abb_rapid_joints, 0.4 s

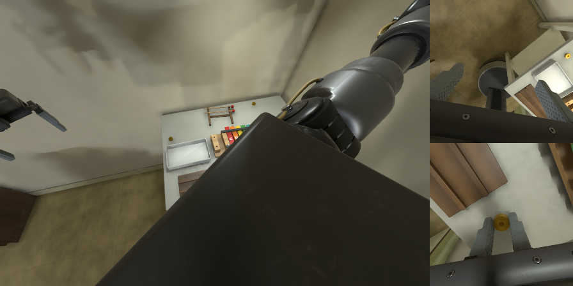R joints 31 109 -125 111 3 -5 -138, -7 -626 45, 0 0 -100, 60 -80 0, 24. L joints 117 6 -109 71 -84 31 152, 590 101 373, 0 0 -100, 0 -100 0, 110. Torso joints 785. Base. Head -49 57. Camera 96 -53 687, 36 -41 -84, -75 -66 0
T_ROB_R: MoveAbsJ [30.6,108.7,-124.9,111.4,2.7,-5.3,-138.1], vmax, fine, tool0;
T_ROB_R: g_MoveTo 24.1;
T_ROB_L: MoveAbsJ [117.0,5.9,-109.2,71.2,-84.0,30.5,152.3], vmax, fine, tool0;
T_ROB_L: g_MoveTo 110.0;
Set_torso [785.0];
Set_base [0.0,0.0,0.0];
Set_head [-48.7,57.3];

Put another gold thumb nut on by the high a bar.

T_ROB_R: MoveAbsJ [27.4,113.6,-115.8,110.8,-3.6,0.1,-142.7], vmax, fine, tool0;
T_ROB_R: g_MoveTo 18.3;
T_ROB_L: MoveAbsJ [117.0,5.8,-109.3,71.1,-84.0,30.6,152.2], vmax, fine, tool0;
Set_base [-0.1,0.0,0.0];
Set_head [-48.6,57.3];
